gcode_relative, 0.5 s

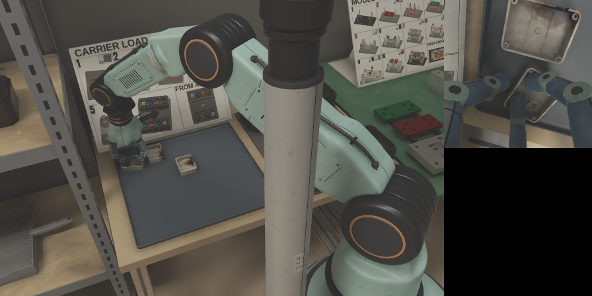R 544 330 24, 14 -4 -99, -94 29 -15, 19, tips 0 -18 146, 15 8 146, -15 8 146. Base. Camera -282 371 744, 70 -26 -67, -37 -93 -2

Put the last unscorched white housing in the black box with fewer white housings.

G91 G1 X0.0 Y0.0 Z0.0 A0.0 B0.0 C0.0 S10.3
M100 (thumb) 0.0 7.1 -0.5
M100 (index) -2.8 -0.4 0.1
M100 (middle) 2.8 -1.4 -0.3
